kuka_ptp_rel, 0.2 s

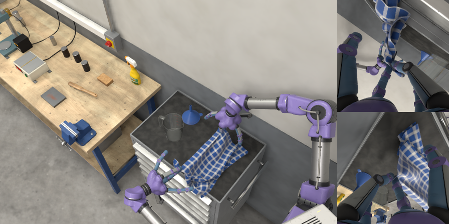R joints -24 138 99 -60 59 84, 582 -481 157, 16 3 -99, 7 100 4, 0, tips 0 -8 181, 115 0 177, -1 9 183, -115 0 177. L joints 50 -13 48 -148 124 43, 649 -148 137, -31 -94 -13, 21 7 -98, 0, tips 0 8 181, 116 0 177, 1 -12 183, -116 0 177. Camera 166 390 1640, 40 -43 -81, -80 -60 -7

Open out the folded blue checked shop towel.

R: PTP_REL {A1 -3.62, A2 0.52, A3 -1.71, A4 3.42, A5 -4.03, A6 -0.91}
L: PTP_REL {A1 -0.24, A2 0.39, A3 -2.39, A4 1.51, A5 -4.60, A6 3.67}
L: GRIP(0.0)
